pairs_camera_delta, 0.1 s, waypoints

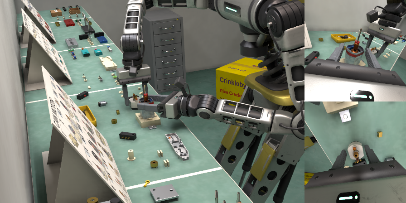R -57 -4 1686, 7 93 37, -96 17 -23, 56. L -18 2 1546, -89 -7 45, 44 -37 82, 64. Base. Camera 642, -8 -93 -37

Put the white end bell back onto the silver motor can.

R: position x=+0 y=+2 z=+1 rotation rx=-0.4 ry=+0.0 rz=-0.5 grip=+1 | L: position x=+0 y=-1 z=-1 rotation rx=+0.0 ry=-0.2 rz=-0.2
